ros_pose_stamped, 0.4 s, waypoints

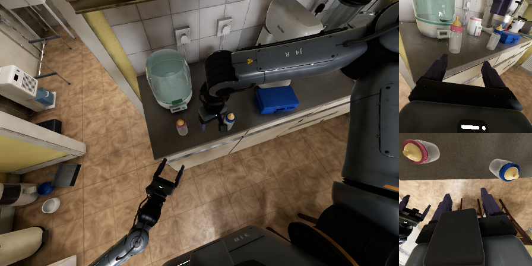R 443 -150 188, 0 0 -100, 16 -99 0, 70. L 348 61 82, 76 -64 -14, -64 -76 0, 80. Base. Camera 214 -19 704, 36 -13 -92, -33 -94 0
right_pose: {position: {x: 0.4433, y: -0.1501, z: 0.1880}, orientation: {x: -0.997, y: -0.080, z: -0.001, w: 0.001}}
right_gripper: {position: 0.0699}
left_pose: {position: {x: 0.3476, y: 0.0614, z: 0.0819}, orientation: {x: 0.709, y: -0.258, z: 0.616, w: 0.226}}
left_gripper: {position: 0.0800}
base: {forward: 0.0000, left: 0.0000, turn_left: 0.000}

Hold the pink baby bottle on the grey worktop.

right_pose: {position: {x: 0.4436, y: -0.1506, z: 0.1879}, orientation: {x: -0.997, y: -0.079, z: 0.000, w: 0.001}}
left_pose: {position: {x: 0.3477, y: 0.0609, z: 0.0824}, orientation: {x: 0.711, y: -0.255, z: 0.616, w: 0.224}}
base: {forward: 0.0002, left: 0.0342, turn_left: 0.000}
